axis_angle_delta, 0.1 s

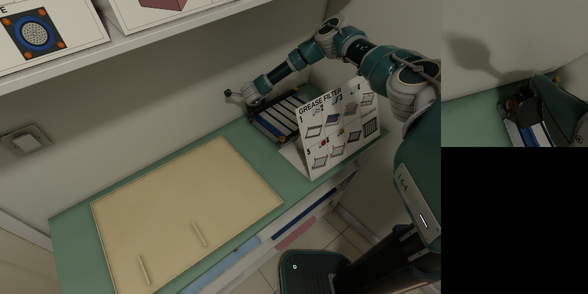R 357 -618 902, 0 0 -100, -23 -97 0, 10, tips 16 29 124, 19 62 125, 7 45 62, -10 43 56, -22 42 51. Base. Camera 416 225 1649, 8 -65 -76, -100 -4 -7

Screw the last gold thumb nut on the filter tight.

position: 0.1 -0.1 0.0; rotation: -0.07 -0.25 -0.97 0.4; gripper: 0.0; thumb: 1.3 3.1 -1.3; index: 0.1 -2.6 -1.1; middle: 0.0 -0.1 0.1; ring: 0.0 0.0 0.0; little: 0.0 0.0 0.0
base: 0.0 0.0 0.0
